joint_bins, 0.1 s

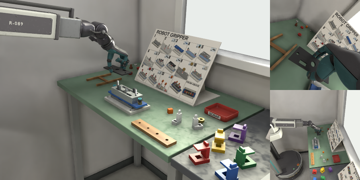R joints 17 79 75 1 -42 0, 681 -174 111, 0 2 -100, 96 -29 0, 52, tips 16 12 123, 24 79 123, 7 79 123, -8 29 65, -17 31 56. Torso joints 708. Base. Camera -331 -993 529, 76 53 -38, 58 -82 0

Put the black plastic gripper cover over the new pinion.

138 129 120 135 127 117 101 128 128 128 128 128 128 128 128 128 128 128 128 128 128 128 128 128 128 128
